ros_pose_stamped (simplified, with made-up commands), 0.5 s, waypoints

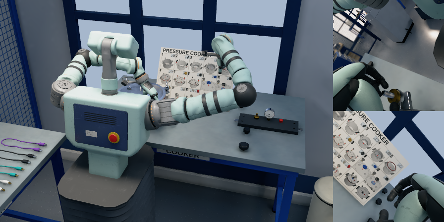R 464 -378 1142, 0 0 -100, 100 0 0, 9, tips 14 24 91, 15 55 92, 6 36 62. L 299 -90 1012, 8 -2 -100, 32 95 0, 17, tips 14 -18 91, 14 -60 92, 5 -37 58. Base. Camera -1162 -621 1924, 81 26 -52, 29 -96 -1
right_pose: {position: {x: 0.4635, y: -0.3784, z: 1.1425}, orientation: {x: 0.709, y: 0.705, z: 0.000, w: 0.000}}
right_gripper: {position: 0.0093}
right_thumb: {thumb_x: 0.0143, thumb_y: 0.0239, thumb_z: 0.0907}
right_index: {index_x: 0.0149, index_y: 0.0552, index_z: 0.0916}
right_middle: {middle_x: 0.0057, middle_y: 0.0364, middle_z: 0.0619}
left_pose: {position: {x: 0.2986, y: -0.0904, z: 1.0116}, orientation: {x: 0.161, y: 0.986, z: -0.004, w: 0.039}}
left_gripper: {position: 0.0175}
left_thumb: {thumb_x: 0.0136, thumb_y: -0.0184, thumb_z: 0.0908}
left_index: {index_x: 0.0137, index_y: -0.0604, index_z: 0.0920}
left_middle: {middle_x: 0.0055, middle_y: -0.0366, middle_z: 0.0581}
base: {forward: 0.0000, left: 0.0000, turn_left: 0.000}

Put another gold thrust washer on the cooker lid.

right_pose: {position: {x: 0.4634, y: -0.3786, z: 1.1426}, orientation: {x: 0.709, y: 0.705, z: 0.000, w: 0.001}}
right_gripper: {position: 0.0095}
right_thumb: {thumb_x: 0.0144, thumb_y: 0.0242, thumb_z: 0.0910}
right_index: {index_x: 0.0143, index_y: 0.0559, index_z: 0.0918}
right_middle: {middle_x: 0.0057, middle_y: 0.0364, middle_z: 0.0620}
left_pose: {position: {x: 0.3353, y: -0.0571, z: 1.0629}, orientation: {x: 0.102, y: 0.994, z: -0.001, w: 0.035}}
left_gripper: {position: 0.0190}
left_thumb: {thumb_x: 0.0135, thumb_y: -0.0174, thumb_z: 0.0908}
left_index: {index_x: 0.0136, index_y: -0.0608, index_z: 0.0922}
left_middle: {middle_x: 0.0055, middle_y: -0.0368, middle_z: 0.0626}
